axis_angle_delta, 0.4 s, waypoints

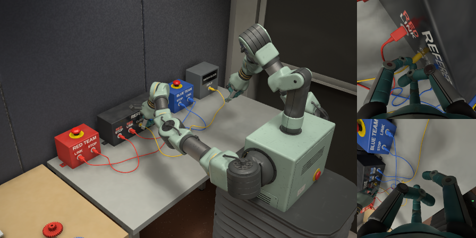R 502 -336 171, 50 0 -86, -86 0 -50, 33, tips 0 28 102, 20 11 146, -19 12 147. L 742 -13 62, 48 0 -88, 88 -1 48, 25, tips 0 -28 103, 8 -14 146, -8 -14 146. Base. Camera -411 988 1027, 58 -62 -53, -73 -68 1

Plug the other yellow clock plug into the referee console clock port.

right position: 0.2 0.0 -0.1; rotation: 0.48 0.88 -0.02 0.1; gripper: 3.3; thumb: 0.0 0.0 0.0; index: -0.1 -0.1 -0.1; middle: 0.0 0.0 0.0
left position: -0.2 0.3 -0.3; rotation: -0.01 -0.97 0.23 1.9; gripper: 0.6; thumb: 0.0 0.0 -0.1; index: -1.3 1.6 -0.9; middle: 1.2 1.6 -0.8
base: 0.0 0.0 0.0
